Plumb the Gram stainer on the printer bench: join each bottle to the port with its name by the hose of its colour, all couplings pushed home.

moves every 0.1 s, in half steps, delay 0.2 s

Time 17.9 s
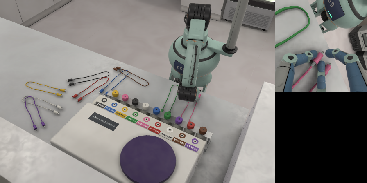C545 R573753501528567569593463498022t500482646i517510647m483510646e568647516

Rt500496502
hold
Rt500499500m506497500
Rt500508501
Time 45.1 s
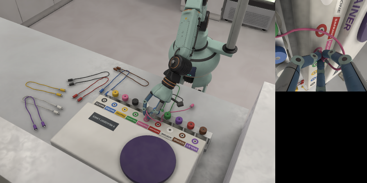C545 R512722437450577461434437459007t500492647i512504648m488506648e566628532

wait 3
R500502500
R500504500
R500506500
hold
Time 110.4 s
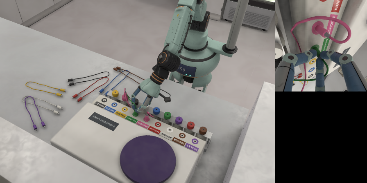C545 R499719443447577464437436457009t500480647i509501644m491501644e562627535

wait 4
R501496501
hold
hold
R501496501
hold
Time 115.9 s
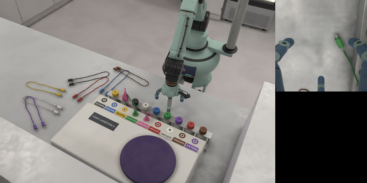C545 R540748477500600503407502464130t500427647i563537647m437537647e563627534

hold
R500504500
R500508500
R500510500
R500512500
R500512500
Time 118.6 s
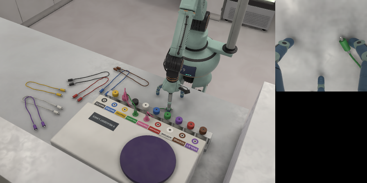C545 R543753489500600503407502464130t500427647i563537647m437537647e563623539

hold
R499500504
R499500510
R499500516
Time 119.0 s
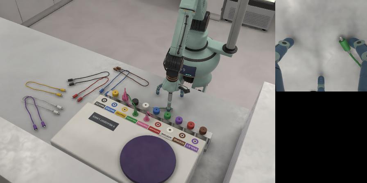C545 R543753490500600503407502464130t500427647i563537647m437537647e563623539

R497500520
R497500520
R499500518
R499500513
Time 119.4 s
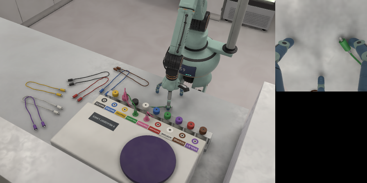C545 R542753493500600503407501464130t500427647i563537647m437537647e563622541

R499500510
hold
hold
hold
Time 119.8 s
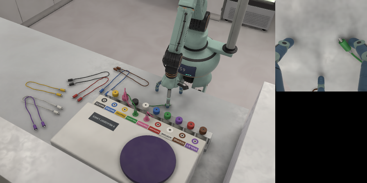C545 R542753496500600503407502464130t500427647i563537647m437537647e563621542

R500486497
R499470496500502497500
R497454492501504490500
R494446489503506486500
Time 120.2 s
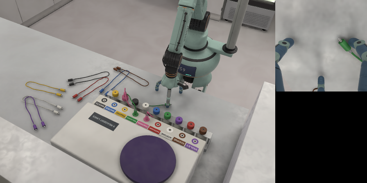C545 R542752496500600503407502464130t500427647i563537647m437537647e564621543

R496464490501504490500
R500488497501502496500
hold
R500500500
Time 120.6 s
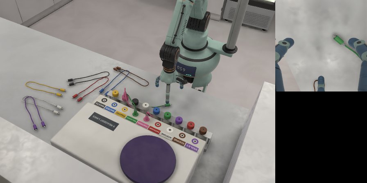C545 R541742494508600504406509467130t500427647i563537647m437537647e564618547

hold
hold
R499502501
hold
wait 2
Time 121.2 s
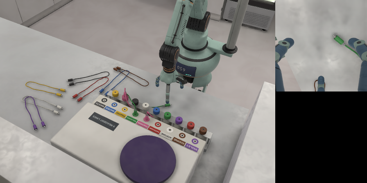C545 R541742495508600504406509467130t500427647i563537647m437537647e564618546

R497490494501506487500t500513500i490494500m510494500
R494480486504512473500
R493484485505516469500i490494500m510494500
R494492483505516469500t500505500i490494500m510494500
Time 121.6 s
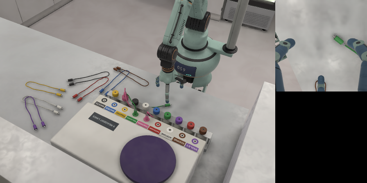C545 R541741494515599505406516470119t500433647i559534647m441534647e563619546

R494498483504514467500i490494500m510494500
R491502483502514469500t500504500i490494500m510494500
R491504483504514470500t500506500i490494500m510494500
R491508480505514469500t500508500i490494500m511494500
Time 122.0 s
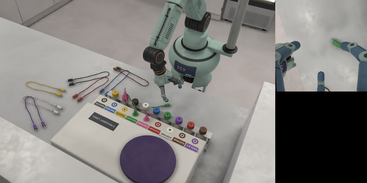C545 R540739490539592505410539482095t500441647i547527647m453527647e555624542

R491514478505516469500t500509500i490494500m511494500
R493520476504516470500t500509500i489494500m511494500
R493528479502514472500t500511500i489494500m511494500
R495536482502512475500t500512500i489494500m511494500
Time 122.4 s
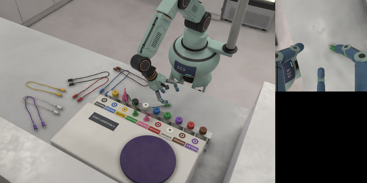C545 R539741485559581503420559493071t500451647i535520647m465520647e545634537

R497534489503508483500t500512500i489494500m511494500
R499526496t500513500i490494500m510494500
R500514500t500513500i495497500m505497500
Rt500513500i496498500m504498500
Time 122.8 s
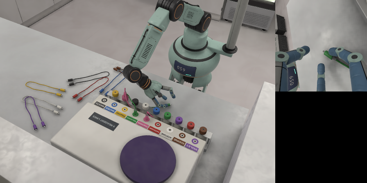C545 R538747482571570500430571500042t500465647i523513647m478513647e537646532

Rt500503499i494497498m506497498
Rt500508496i486492493m514492493
Rt500504498i496497498m504498498
R500500497500496500500t500510497i493496496m507496496
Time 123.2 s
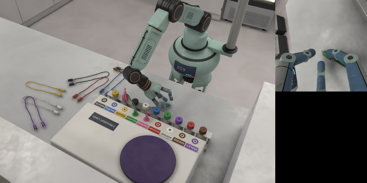C545 R538748482571570500430571500024t500476646i516509646m484509646e537647531

R500502494500494500500t500512496i490494495m509494495
R500506494500492500500t500498502i507504503m493504503
R500510497500490500500
R500510497t500492504m490507505
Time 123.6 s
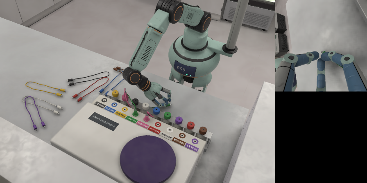C545 R538749481571570502430571498001t500488642i506503641m493503641e537648531

R499510496500496500500
R500510497m498501501
R500510500
R500506500
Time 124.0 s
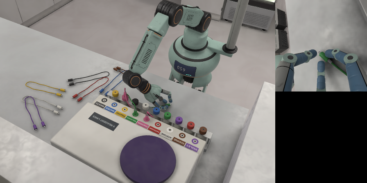C545 R538751481571570506430571495023t500480646i517509646m483510646e537651529

R500504500
hold
hold
hold
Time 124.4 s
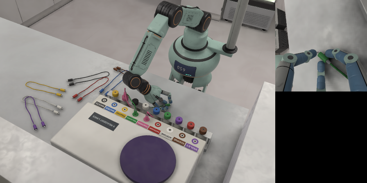C545 R538752481571570505430571495023t500480646i517510646m483510646e536652528

Ri494497501m506497501
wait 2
Ri494497500m507496499
Ri494497500m506496499
Rm507497500
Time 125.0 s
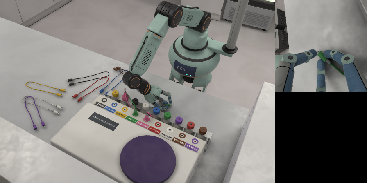C545 R538752481571570505430571495018t500480646i514507648m487508648e536652528

Ri492498499m508498499
Ri491498498m509498498
hold
hold
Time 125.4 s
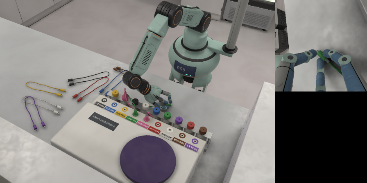C545 R538752481571570505430571495015t500480646i513506650m488505650e536652528

hold
Rt500504500i495499497m505500497
Ri492498496m508499496
Rt500504500
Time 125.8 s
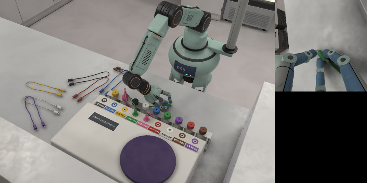C545 R538752481571570505430571495015t500480646i512505650m488504650e536652528

hold
hold
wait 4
R500496500
R500492500499498501500
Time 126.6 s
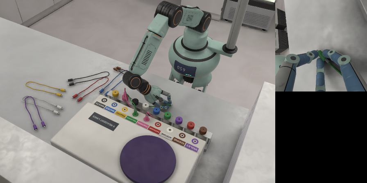C545 R538752481571570505430571495012t500485646i512505650m488504649e536652528

R500484500
R500476500499500504500
R500458497499498513500
R501440493499496518500
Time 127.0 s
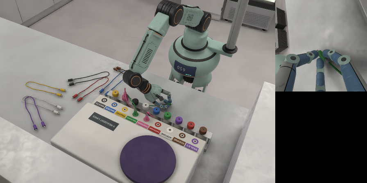C545 R538750481570571505429570494012t500485646i512505650m488504649e537651529

R500432492500494525500
R497434492502492530500
R497442489503494531500
R497450486505494532500
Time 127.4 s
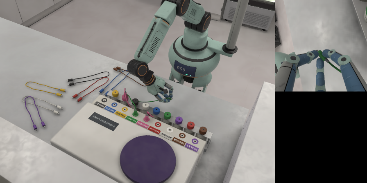C545 R538737479557582507419558491012t500485646i512505650m488504649e543640532

R496456485503494534500
R496460485502496535500
R496464487502496535500
R497466486500496534500
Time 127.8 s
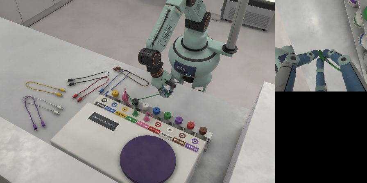C545 R536727476535593511408536488012t500485646i512505650m488504649e553630536

R498470484500498534500
R500472483500498534500
R500474483498498534500
R498478484496498535500
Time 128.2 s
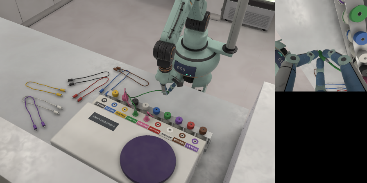C545 R535720473510599512402511487011t500485646i512505650m488504649e561625538

R501480484495496534500
R503482483495496534500
R503484483493496533500
R503486480491494533500
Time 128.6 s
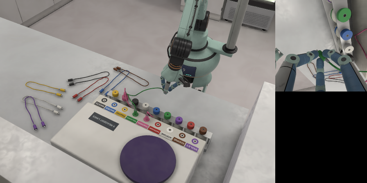C545 R534715470484598509402485484011t500485646i512505650m488504649e568621540

R504488479488492533500
R505488474488492533500
R507490470486492531500
R507494467485490527500
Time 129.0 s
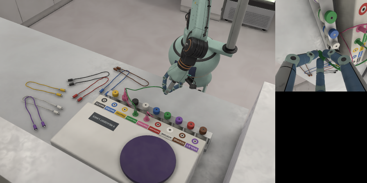C545 R534712465460592500410460482011t500485646i512505649m488504649e574618542

R508500463483486526500
R511504457481484526500
R513516455481484523500
R513528455482482519500
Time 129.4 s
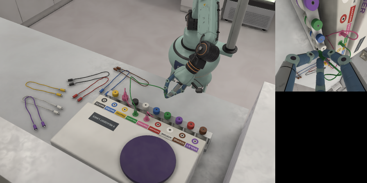C545 R535711456442581486422441481011t500485646i512505649m488504649e578618541

R511538463487486513500
R507544476494490506500
R503538486500494503500
R500526494
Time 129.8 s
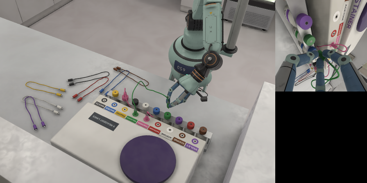C545 R537717447436571471432430480011t500485646i512505649m488504649e580621537

R500514500
hold
hold
hold
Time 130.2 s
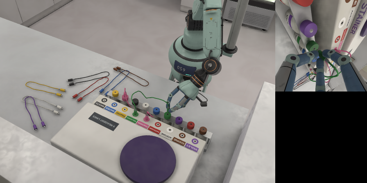C545 R537722446436570470433429478011t500485646i512505649m488504649e580624533

hold
hold
R500500500501500501500
R501504501502500510500
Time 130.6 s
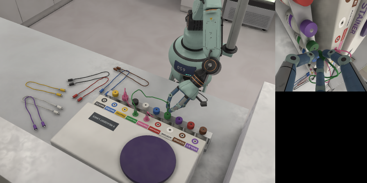C545 R537722446436570470433429478011t500485646i512505649m488504649e580624533

R503510503500500517500
R504510501
R503508500501500504500
hold
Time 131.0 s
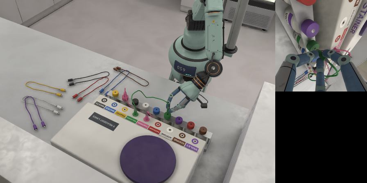C545 R538723446430566470438425478011t500485646i512505649m488504649e581625532

R501504501
R501504501
R500504500
R500504500
